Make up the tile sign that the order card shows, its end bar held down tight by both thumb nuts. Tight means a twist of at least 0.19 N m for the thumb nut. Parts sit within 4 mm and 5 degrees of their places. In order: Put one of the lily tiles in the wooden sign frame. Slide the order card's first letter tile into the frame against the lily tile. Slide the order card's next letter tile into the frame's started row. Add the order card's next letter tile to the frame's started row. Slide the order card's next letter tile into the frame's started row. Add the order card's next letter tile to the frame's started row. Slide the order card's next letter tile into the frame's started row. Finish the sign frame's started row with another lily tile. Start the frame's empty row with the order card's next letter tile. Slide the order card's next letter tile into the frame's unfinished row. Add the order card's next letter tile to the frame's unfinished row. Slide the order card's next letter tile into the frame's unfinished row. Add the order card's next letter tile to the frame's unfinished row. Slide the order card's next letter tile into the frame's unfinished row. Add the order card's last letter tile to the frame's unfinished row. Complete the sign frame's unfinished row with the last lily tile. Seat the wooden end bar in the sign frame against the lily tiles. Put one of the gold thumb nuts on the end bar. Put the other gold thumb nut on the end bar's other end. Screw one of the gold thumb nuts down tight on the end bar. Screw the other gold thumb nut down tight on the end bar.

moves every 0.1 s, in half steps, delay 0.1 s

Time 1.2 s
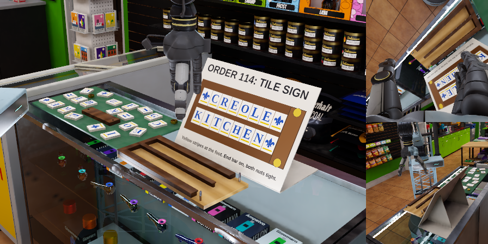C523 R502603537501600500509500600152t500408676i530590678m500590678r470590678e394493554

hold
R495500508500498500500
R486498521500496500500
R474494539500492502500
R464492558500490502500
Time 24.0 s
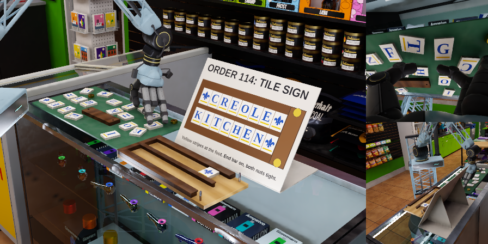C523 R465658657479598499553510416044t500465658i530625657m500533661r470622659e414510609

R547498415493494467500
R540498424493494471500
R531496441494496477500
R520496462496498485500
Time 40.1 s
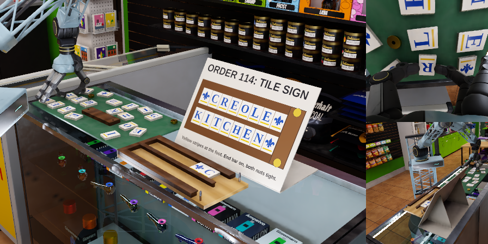C523 R387664712498600499419498441032t500471658i530624657m500527660r470621660e425528625

Ri500493506r500498502
Rt500502499i500493506m500496499r500498502
Ri500494505r500499501
Ri500494505r500498501
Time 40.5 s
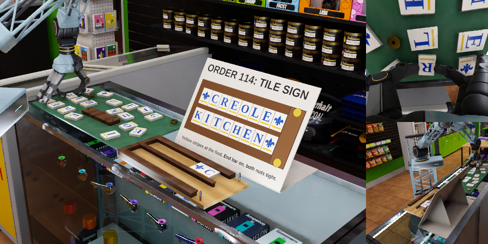C523 R387664712498600499419498441032t500471658i530618662m500526660r470618663e425528625

Ri500495504
Ri500498502
R500494500t500503499i500497502m500495498r500494504
R500480500i500496503r500492505
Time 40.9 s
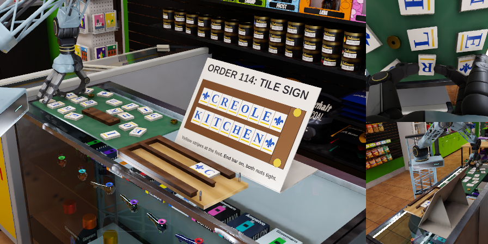C523 R387664712498600498419497442032t500471658i530617664m500526660r470615664e425529625

R503464494t500504499i500495503m500494498r500492505
R510454485500502500500i500494504r500492505
R523452470500506500500i500494504r500492505
R539456452500512500500i500493504r500492505
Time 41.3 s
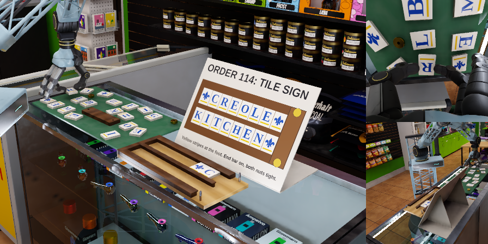C523 R389657710498600499418498442031t500471658i530610669m500526660r470606671e424525621

R555460434500516500500e503466416
R567470417498518502500
R581480404498522502500t500504498i500495502
R588488395498526502500
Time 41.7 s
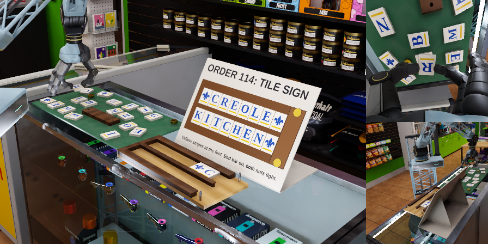C523 R403649693498600499411498454031t500471658i530603673m500526660r470599675e424516599

R590494389500526502500i500495502r500499500
R591498387500526502500
R591500387498526502500
R590498389498528500500
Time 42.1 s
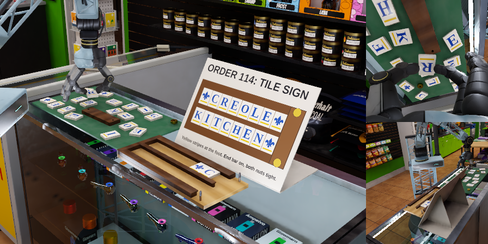C523 R419648673496600500405497469031t500471658i530598674m500526660r470598675e423512582

R590500389498528500500e488492406
R592500389498526500500e488496408
R592500389498526502500
R592500389498526502500
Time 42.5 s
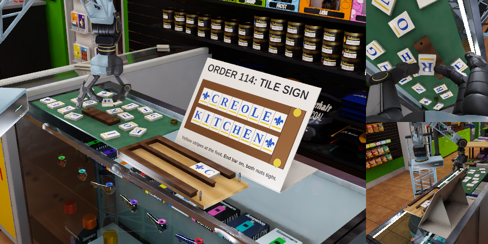C523 R439648648495600500401496489031t500471658i530598674m500526660r470598675e419510558

R590500389498528500500
R592500389498528500500
R590500389500526500500
R592500389500526500500
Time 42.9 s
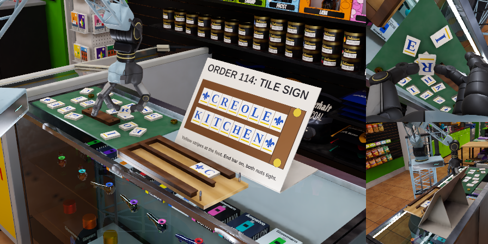C523 R456648628495600501400495506031t500471658i530598674m500526660r470598675e417510547

R593500387500526500500
R592498391498528500500e496520443
R592500391498528500500e500524446
R592500389498526500500i500499501r500499500
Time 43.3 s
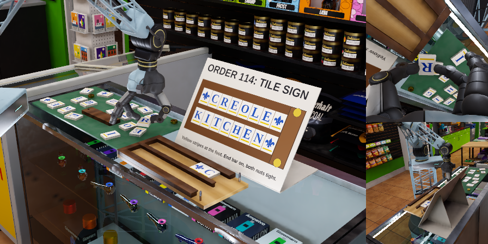C523 R474648606494600502403494525031t500471658i530598674m500526660r470598675e415513534

R590500389500526500500
R590500389500526500500
R592500389500526500500
R594500389498528500500
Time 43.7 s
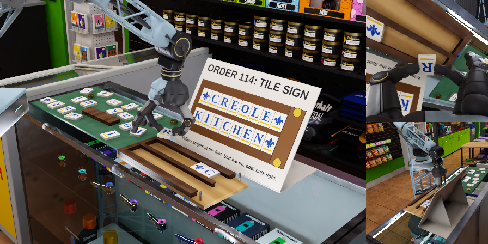C523 R492648583493600504409493542031t500471658i530597675m500526660r470597675e415519524

R592500391498528500500
R592500391498526500500
R590500389500526500500e523550470
R590500391500526500500e527554473
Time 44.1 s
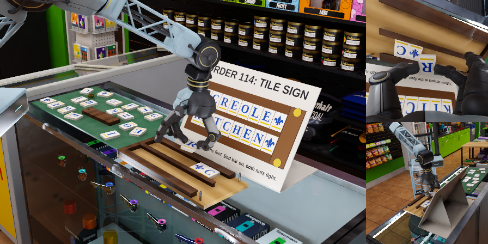C523 R511648561493600505419492558031t500471658i530597675m500526660r470597675e419527517

R585504399500524498500e528554479
R578510410498522498500e532550487
R564520426498518498500
R551528441498516498500
